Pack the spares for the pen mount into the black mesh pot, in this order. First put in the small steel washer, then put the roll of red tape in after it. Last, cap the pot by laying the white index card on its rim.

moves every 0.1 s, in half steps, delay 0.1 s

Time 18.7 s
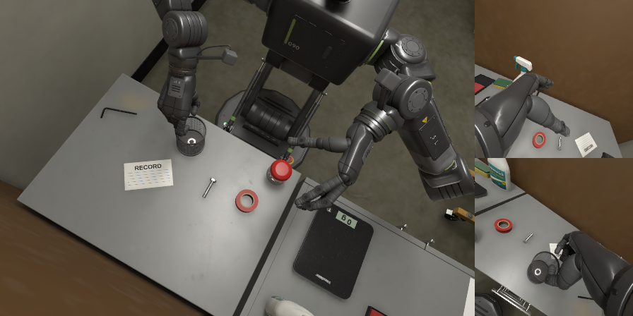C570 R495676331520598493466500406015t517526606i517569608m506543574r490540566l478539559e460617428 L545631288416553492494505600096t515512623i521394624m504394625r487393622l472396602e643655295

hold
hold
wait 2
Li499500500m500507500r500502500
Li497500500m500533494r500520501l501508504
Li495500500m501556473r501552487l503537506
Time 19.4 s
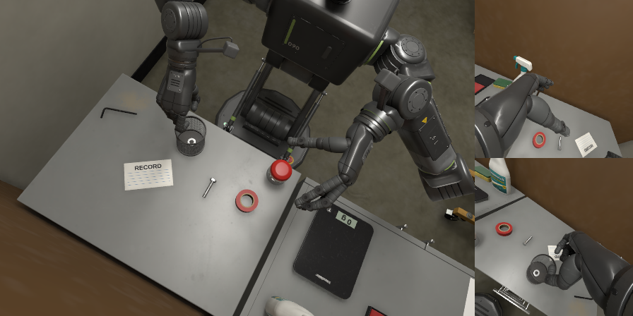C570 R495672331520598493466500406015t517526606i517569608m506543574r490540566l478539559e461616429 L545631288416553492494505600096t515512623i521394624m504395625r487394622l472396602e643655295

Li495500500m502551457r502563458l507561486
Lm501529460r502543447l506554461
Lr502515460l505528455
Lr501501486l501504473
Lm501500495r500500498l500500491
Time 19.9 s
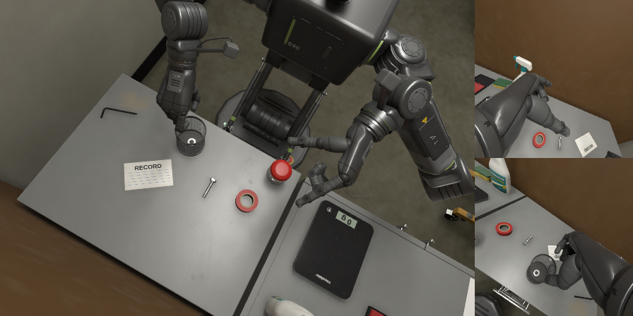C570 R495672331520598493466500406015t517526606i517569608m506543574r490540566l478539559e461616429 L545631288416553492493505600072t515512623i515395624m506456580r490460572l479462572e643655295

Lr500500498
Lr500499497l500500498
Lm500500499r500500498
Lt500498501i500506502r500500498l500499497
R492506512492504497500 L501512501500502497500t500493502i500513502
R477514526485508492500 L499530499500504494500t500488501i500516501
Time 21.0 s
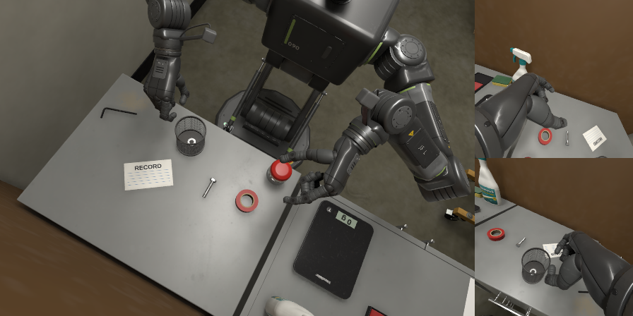C570 R487678338529591472456486411015t517526606i517569608m506543574r490540566l478539559e455635448 L544645287420560497499504600045t515496625i515416626m506456575r490460566l478460560e646662296

R456534541471520480500 L494604490500512482500t500489500i500511500e518540508
R457532536473522479500 L494606490501512483500t500488500i500505500
R457528530473524479500 L494602490501510483500t500489500i500504500
R460526525474524477500 L495604491502510482500t500490500i500503500
R465524518477526477500e537568542 L495602491501512483500t500499500i500504500
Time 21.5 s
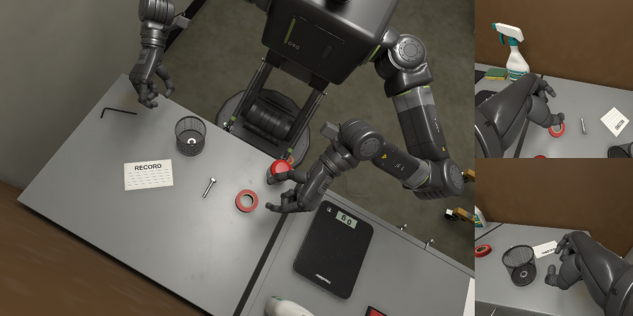C570 R475686347537575444438475426015t517526606i517569608m506543574r490540566l478539559e461665469 L543671284430571505510503599025t515483624i515429625m506456575r490460566l478460560e650672298

R468522509479526476500e531554529 L495594491501512483500t501487497i502518495m500500498r500500498l500500498
R470518502482528476500 L495582491501508486500t500498500i499500500m500500499r500500501l500500499
R474510491486530475500 L496564496501506489500t500492499i500505499r500499500
R478506485489532475500 L497546497499504493500t500502501i499491502m500500501r500500501
R484502479493530477500 L500526497499504496500t500501501
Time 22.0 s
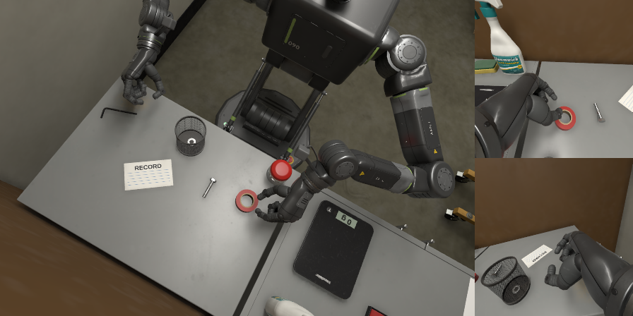C570 R467690348535556425418479446015t517526606i517569608m506543574r490540566l478539559e468680475 L541694283441580511518500598012t515474624i515437624m506456574r490460566l478460559e650679300

R489500478496526480500e498550464
R495496483497516487500e499538472 Le501492499
hold
hold
hold
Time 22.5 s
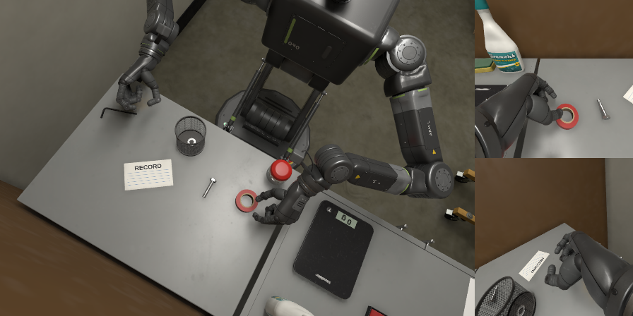C570 R464691343528548417408489463015t517526606i517569608m506543574r490540566l478539559e468690469 L541697282443581511520500598015t515475625i515433625m506456574r490460566l478460559e651679300

hold
hold
L503498500
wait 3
L489506502
L474518501
L470534502
L474540501
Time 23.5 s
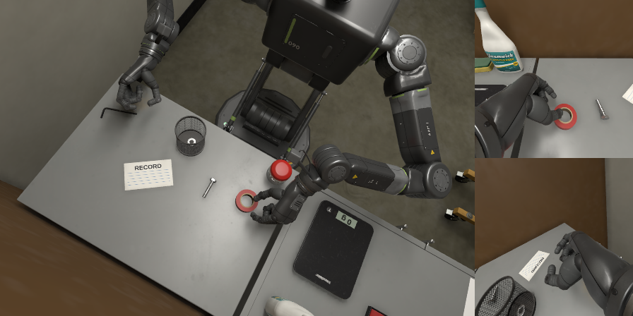C570 R464690344528548417408489463015t517526606i517569608m506543574r490540566l478539559e468690469 L539699283443581512520500598015t515475625i515432625m506456574r490460566l478460559e649680300

L487540501
L497532503
L503522500
L503514500
L501506499
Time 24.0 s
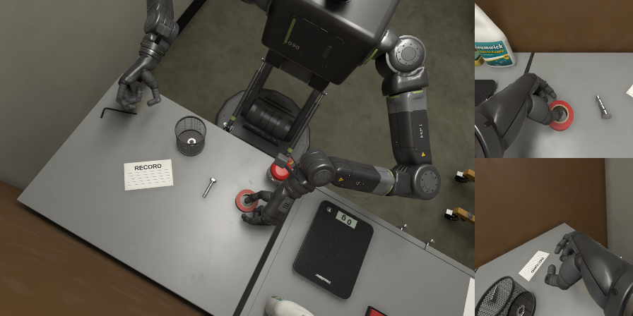C570 R464691343528548417408489463015t517526606i517569608m506543574r490540566l478539559e468690469 L535708283443581512520500598015t515475625i515432625m506456574r490460566l478460559e646685301

hold
hold
Lt500496500i500501501
Lt500493500i500503501
Li500504500
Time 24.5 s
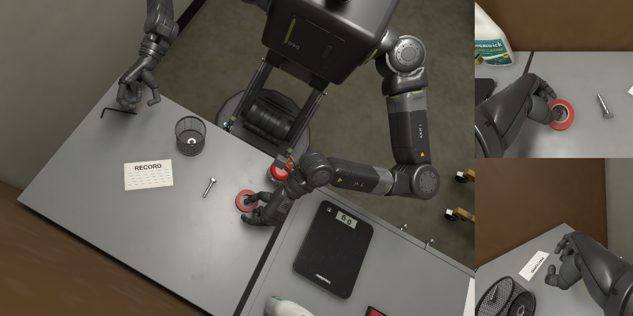C570 R464691343528548417408489463015t517526606i517569608m506543574r490540566l478539559e468690469 L535709283443581511520500598013t515473625i515432626m506456574r490460566l478460559e646686301

Lt500494500i500507500
Lt499495500i500507500
Lt500495500i501506500
Lt500495500i501507500
Lt501496499i501505499
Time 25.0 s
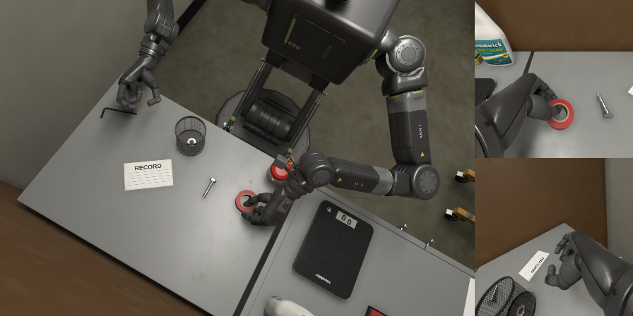C570 R464691343528548417408489463015t517526606i517569608m506543574r490540566l478539559e468690469 L535709283443581511520500598002t515465625i516440626m506456574r490460566l478460559e646686301

Lt501490496i502512496m500500498r500500498l501500499
Lt502484494i503517493m500500497r500500497l501500497
Lt502482493i503518493m500500497
Lt501481493i502518493m500500497r500500497
Lt502481493m500500497r500500497l501500498
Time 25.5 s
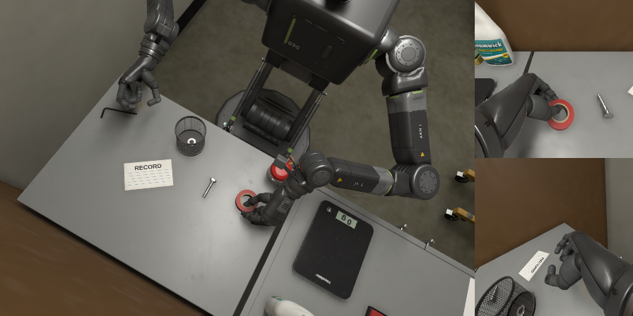C570 R464691343528548417408489463015t517526606i517569608m506543574r490540566l478539559e468690469 L535709283443581511520500598000t515465624i517443626m506456572r490460563l479460557e646686301

Lt502482494m500500497l501499498
Lm500500497r500500497l500500498
Lm500500497l500500498
L503494500m500500497r500499497l500500498
L503486500
L503472500m500500497l500499498
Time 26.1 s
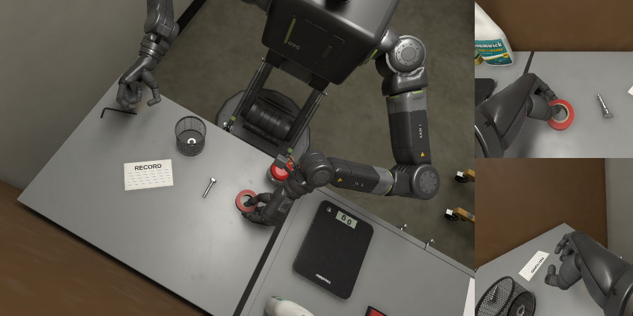C570 R464691343528548417408489463015t517526606i517569608m506543574r490540566l478539559e468690469 L535708283443581511520500598000t515464624i516443626m507456566r490460558l479460553e646686301

L501460501r499499498
L495442507497502500500e489470488
L488424516492506500500m500499499r500499499l500499499e480460483
L480404526484510500500e470454481
L474396534480514499500r500498499e461452481
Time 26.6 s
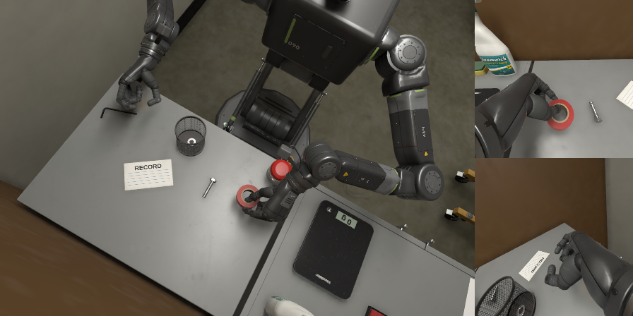C570 R464691343528548417408489463015t517526606i517569608m506543574r490540566l478539559e468690469 L534695284443582510522504597000t515464624i516443626m507455563r490458556l478459551e644680299

L466392541476518497500e453448483
L460394546473518497500e444446485
L451406557472520498500e434448489
L441424569470520500500e427454493
L430448578470520500500e415462501
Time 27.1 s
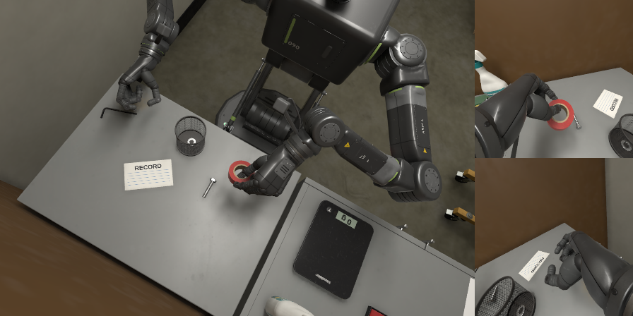C570 R464691343528548417408489463015t517526606i517569608m506543574r490540566l478539559e468690469 L524671295445584500536523590001t515464624i516443626m507455563r490457556l478458551e632668295

L424470583472518498500e407474507
L423490588473518500500e406484514
L422504590473518500500e407488519
L427512586476518500500e411492523
L433518578477516499500e419496526
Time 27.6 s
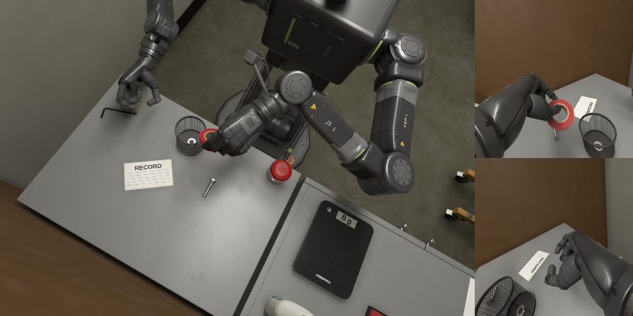C570 R464691344528548417408489463015t517526606i517569608m506543574r490540566l478539559e468690469 L504667316445583489550543575001t515464624i516443626m507455563r490457556l478458551e609661297

L445518562482514500500t503481493e435500526
L460514549487510501500e452500521
L477510528492506500500
L491504514
hold
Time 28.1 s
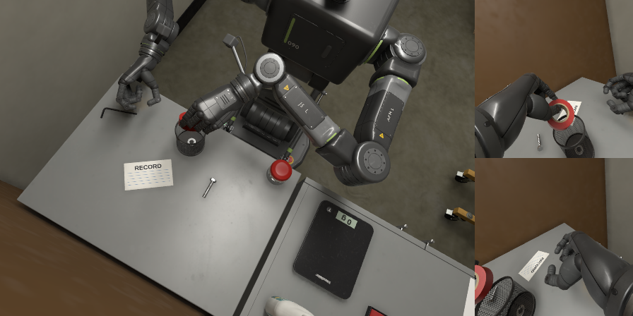C570 R464691344528548417408489463015t517526606i517569608m506543574r490540566l478539559e468690469 L493671328445582483557551565001t515464624i516442626m507455563r490457556l478458551e595661302

hold
hold
L504512499
L503528497
L503546497
L503554497
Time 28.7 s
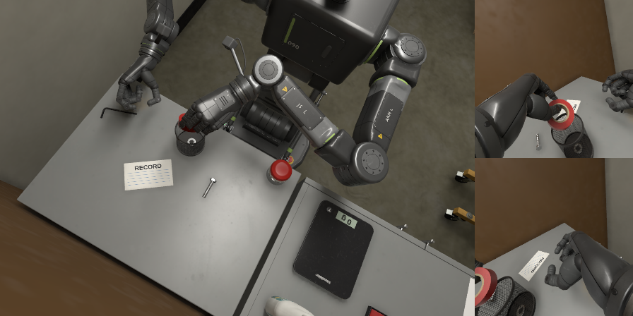C570 R464691344528548417408489463015t517526606i517569608m506543574r490540566l478539559e468690469 L493674328445582484557551565001t515464624i516442626m507455563r490457556l478458551e595663302

L503554500e506530500
L503544500e504524502
L501530501e501516501
L504522502t502486495i502513495e501514501
L503510500t501495499i501505499
